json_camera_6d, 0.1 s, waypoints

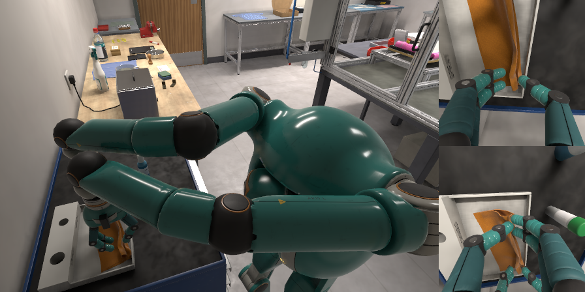R -307 153 740, 13 77 62, 93 -31 19, 0, tips 0 -6 144, 12 7 146, -12 6 146. L -251 234 644, 1 80 60, 94 -21 27, 20, tips 0 19 145, 12 -18 146, -12 -18 147. Base. Camera 619, -1 -80 -60
{"right": {"position": [-0.307, 0.153, 0.740], "rotation": [-0.342, -0.557, 0.757, 0.931, -0.308, 0.194], "gripper": 0.000, "thumb": [0.000, -0.006, 0.144], "index": [0.012, 0.007, 0.146], "middle": [-0.012, 0.006, 0.146]}, "left": {"position": [-0.251, 0.234, 0.644], "rotation": [-0.341, -0.557, 0.757, 0.940, -0.210, 0.269], "gripper": 0.020, "thumb": [0.000, 0.019, 0.145], "index": [0.012, -0.018, 0.146], "middle": [-0.012, -0.018, 0.147]}, "base": [0.000, 0.000, 0.000]}

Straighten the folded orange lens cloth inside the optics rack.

{"right": {"position": [-0.308, 0.154, 0.740], "rotation": [-0.342, -0.557, 0.757, 0.931, -0.308, 0.194], "gripper": 0.000, "thumb": [0.000, 0.001, 0.140], "index": [0.012, 0.001, 0.143], "middle": [-0.012, 0.002, 0.144]}, "left": {"position": [-0.252, 0.238, 0.647], "rotation": [-0.342, -0.562, 0.753, 0.940, -0.222, 0.261], "gripper": 0.020, "thumb": [0.000, 0.019, 0.145], "index": [0.012, -0.018, 0.146], "middle": [-0.012, -0.018, 0.146]}, "base": [0.000, 0.000, 0.000]}
